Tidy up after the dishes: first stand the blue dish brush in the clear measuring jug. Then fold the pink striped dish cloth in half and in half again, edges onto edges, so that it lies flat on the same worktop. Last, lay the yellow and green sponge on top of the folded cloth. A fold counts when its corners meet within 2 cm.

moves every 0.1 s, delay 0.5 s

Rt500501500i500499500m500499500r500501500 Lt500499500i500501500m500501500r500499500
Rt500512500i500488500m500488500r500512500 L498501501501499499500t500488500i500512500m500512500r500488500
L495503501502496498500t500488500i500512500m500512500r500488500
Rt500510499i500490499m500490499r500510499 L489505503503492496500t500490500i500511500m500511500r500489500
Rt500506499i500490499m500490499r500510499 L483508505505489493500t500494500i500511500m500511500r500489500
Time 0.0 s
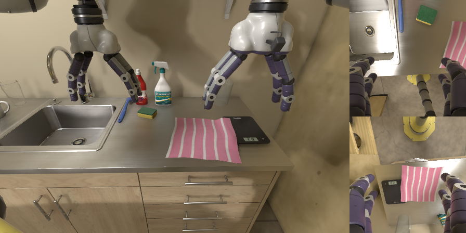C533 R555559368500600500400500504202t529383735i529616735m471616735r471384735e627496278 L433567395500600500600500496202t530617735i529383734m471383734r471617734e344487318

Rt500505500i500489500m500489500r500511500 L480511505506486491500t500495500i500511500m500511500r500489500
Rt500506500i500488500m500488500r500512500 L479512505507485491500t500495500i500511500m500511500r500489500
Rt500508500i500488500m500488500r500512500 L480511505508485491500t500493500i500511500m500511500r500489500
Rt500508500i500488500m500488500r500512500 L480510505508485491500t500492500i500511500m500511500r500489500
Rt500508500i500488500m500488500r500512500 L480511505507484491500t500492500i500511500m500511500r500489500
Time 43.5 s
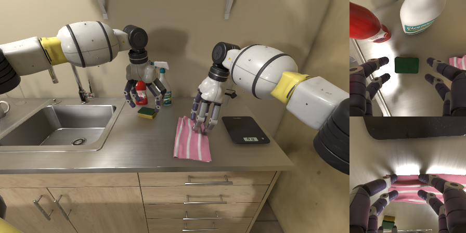C533 R530617420477597500500500400063t529457735i529546734m471545735r471455735e588549310 L460605448504599514595501468116t530571735i529429735m471429735r471571735e366533362

R498489500t500506499i500494500m500495500r500505500
R498480498500500500500t500502500i500499500m500499500r500501500
R493477491500501497500t500509498i500486497m500487497r500512497
R488482483500503494500t500502500i500498500m500497500r500503500 L500500500
R482489476499504491500t500506498i500491498m500491498r500509498
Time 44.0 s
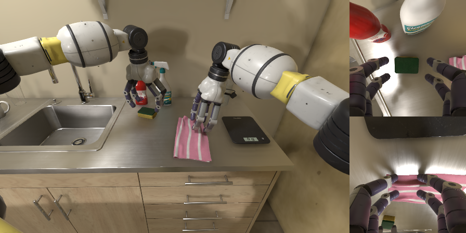C533 R530617420477597499501500400055t529460735i529539735m471541735r471459735e588549310 L460605448504599514595501468116t530571735i529429735m471429735r471571735e367533361

R480496472499504489500t500497500i500505501m500504501r500497501
R479499472498504489500t500497501r500497501
R481499474498504490500
R486499481498502493500 L500500500
R491500488498501496500
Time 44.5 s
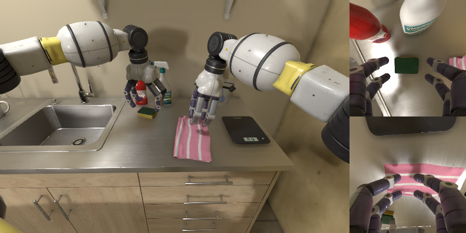C533 R526608415482598500497500400039t529467734i529531734m471532734r471467734e589543308 L460605448504599514595501468116t530571735i529429735m471429735r471571735e367533361

R497500495
hold
hold
hold
R502501497500500501500 L506500498500498500500t500494500i500506500m500506500r500494500
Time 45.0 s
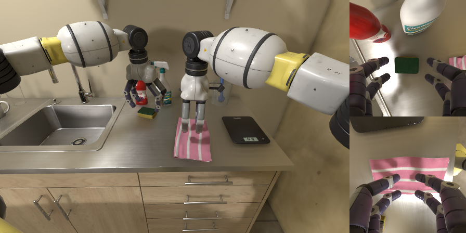C533 R518607402500600501491501400045t529465735i529535734m471535734r471466734e588536307 L460605448504599514595501468116t530571735i529429735m471429735r471571735e367533362

R505502494500501503500e520497497 L514500495500497501500t500488500i500512500m500512500r500488500
R511503488500502505500 L527500489499494503500t500488500i500512500m500512500r500488500
R517505483501502508500 L537500485499492504500t500488500i500512500m500512500r500488500e534488508
R520507478501502510500 L545500483500490505500t500498500i500503500m500503500r500497500e542486508
R522507476501502511500 L547499482500490505500t500491498i500514498m500514498r500486498e546488508
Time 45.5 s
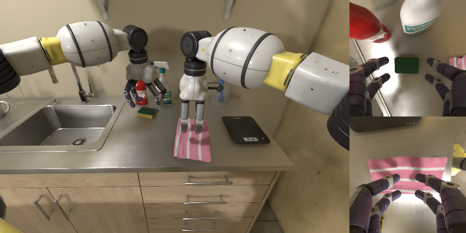C533 R517607401500600499491499400045t529465735i529535734m471535734r471465734e587536307 L460605448504599514595501468116t530571735i529429735m471429735r471571735e367533361

R519506477500502511500 L547499481499490505500t500497499i500504499m500504499r500496499e549490507
R517506480499502510500 L547500482499490504500t500488498i500515497m500515497r500485497e550491506
R513505485498502508500 L548501482499490504500t500500501i500498501m500498501r500502501
R508503491499501505500 L547501482499490505500t500502501
R503502496499500503500 L547501482500490505500
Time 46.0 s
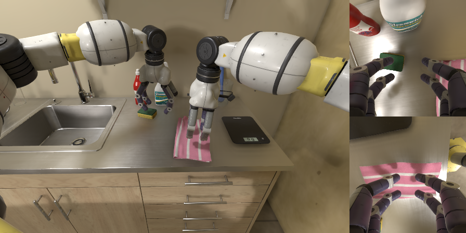C533 R524610393489599502487501401045t529465735i529535734m471535734r471465734e607535304 L477605441496599513598506482086t530556735i529444735m471444735r471556735e379529364

L546502483500491504500
R501500500 L543505485500492503500
L539508490500493503500
L532511494500495502500
L526512498500496501500
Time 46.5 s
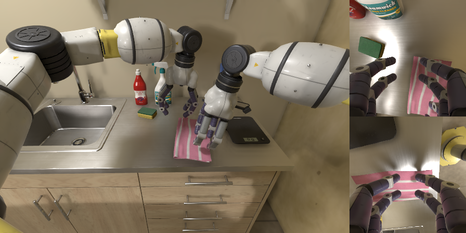C533 R530613385477597504484500401045t529465735i529535734m471535734r471465734e631541297 L502605432485598510599515502075t530550734i529450734m471450734r471550734e408525368

L518511500
L511508500501499500500
L505503500
hold
hold
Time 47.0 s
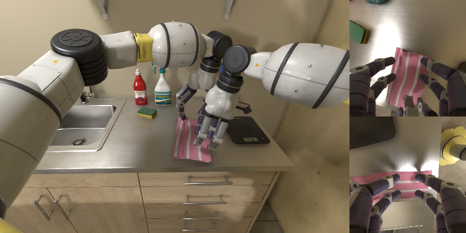C533 R530613385476597503484499401045t529465735i529535734m471535734r471465734e631541297 L523609426478597506597521516076t530551734i529449734m471449735r471551734e435527366

hold
R500502500 L500502500e500497499
R500505500 L500505500
R501509500 L501509500
R501512500 L501511501
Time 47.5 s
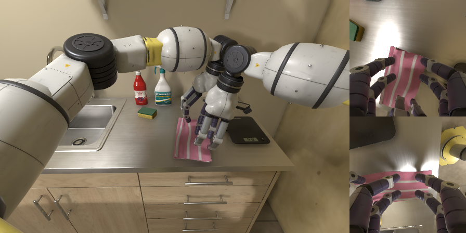C533 R530613385476597503484499401045t529465735i529535734m471535734r471465734e631541297 L527611426477597506596521518076t530551734i529449734m471449735r471551734e442530366

R501510500 L501510500
R500506500 L500506500
R500503500 L500503500
hold
Lr500502501
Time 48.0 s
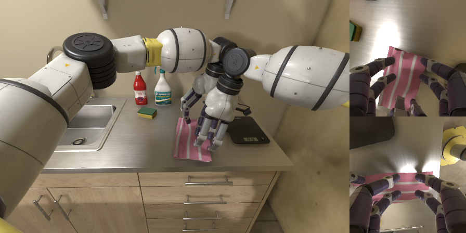C533 R530615385476597503484499401045t529465735i529535734m471535734r471465734e632542297 L527614426478597506596521517076t530551734i529449734m471449735r471551734e442529366

hold
hold
Rt501499500 L499503500r500503501
R499502500 L498502500
R498502500 L497502500
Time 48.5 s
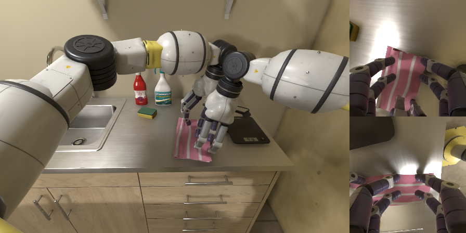C533 R531617385476597504484500401045t529465734i529535734m471535734r471465734e632543297 L528616426478597506596521517076t530551734i529449734m471449735r471550734e442531366

R497502500 L496502500r500503501
R496502500i500500501 L494502500
R496502500 L493502501
R496501500t499499501 L493502501
R496501500 L495502501
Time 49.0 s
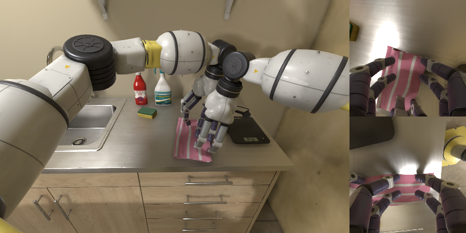C533 R530617385476597503484500401045t530465734i529535734m471535734r471465734e632543297 L527616426478597506596520517076t530551734i529449734m471449735r471551734e441531366

L496501501
R497502500
Lr500499500
Ri500501500 L499502500
hold
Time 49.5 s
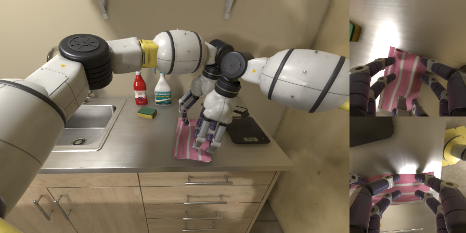C533 R529617385477597503484499401045t530464735i529535735m471535734r471465734e631543298 L525615426479597506596520517076t530551734i529449734m471449735r471552735e438530367

hold
L500501501
Ri500501500 L501502502500503501500
Rt500500499 L503502503500507501500
L506502505500510501500
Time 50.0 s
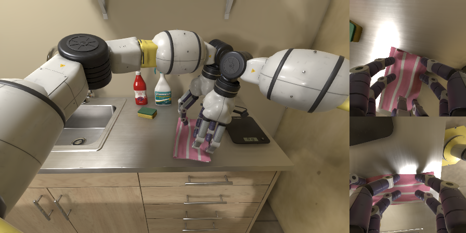C533 R529617385477597503484500401045t529464735i529535735m471535734r471465734e630543298 L524615426478597506596520517076t530551734i529449734m471449735r471552735e437530367

L507503505499512501500
L507503505498511501500
L506503505498509500500
Rt500500501i500502501 L504504505497506500500r500504501
L502504503495502501500
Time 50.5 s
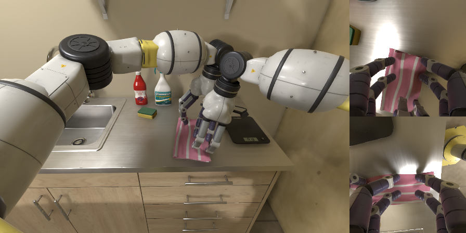C533 R529617385477597503484500401045t529464734i529535734m471535734r471465734e630543298 L525616427478597507597521511076t530551734i529449734m471449735r471550734e438530367

L501503502496500501500r500505501
L501503501497499501500r500506501
L498503501
L498502501t500502501r500505501
L496502501
